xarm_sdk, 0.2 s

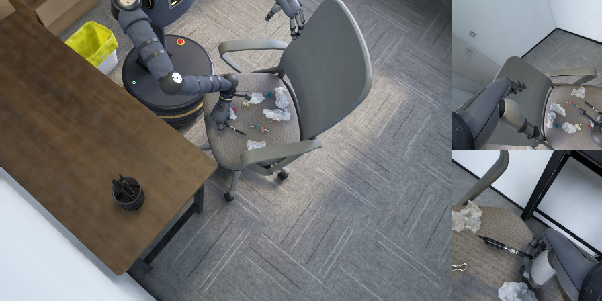R 535 -168 482, 19 3 -98, 14 -99 0, 0, tips 18 35 106, 19 56 108, 6 45 63, -10 42 56, -22 42 51. L 584 29 1005, 0 0 -100, -100 0 0, 96, tips 15 12 123, 21 -106 124, 4 -106 125, -13 -107 122, -28 -104 102. Camera 930 -815 1927, -20 35 -92, 78 63 7
right.set_servo_cartesian([535.2, -168.1, 482.5, -180.0, -11.1, 7.9])
right.set_gripper_position(3)
right.move_thumb(17.6, 34.8, 105.6)
right.move_index(18.9, 55.5, 107.6)
right.move_middle(6.4, 44.9, 62.7)
right.move_ring(-9.7, 42.0, 56.1)
right.move_little(-22.0, 42.1, 51.0)
left.set_servo_cartesian([584.2, 28.9, 1004.9, 179.9, 0.0, -90.0])
left.set_gripper_position(850)
left.move_thumb(15.0, 12.0, 123.1)
left.move_index(21.1, -105.6, 124.2)
left.move_middle(4.0, -106.2, 125.3)
left.move_ring(-12.6, -106.9, 121.5)
left.move_little(-28.2, -104.4, 102.2)

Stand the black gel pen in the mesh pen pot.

right.set_servo_cartesian([536.2, -176.0, 525.5, -180.0, -10.7, 7.9])
right.set_gripper_position(0)
right.move_thumb(17.9, 38.7, 103.7)
right.move_index(19.4, 51.2, 104.7)
right.move_middle(6.4, 44.9, 62.6)
right.move_ring(-10.7, 42.8, 55.2)
right.move_little(-21.6, 41.7, 51.2)
left.set_servo_cartesian([584.1, 28.8, 1005.0, 179.9, 0.0, -90.0])
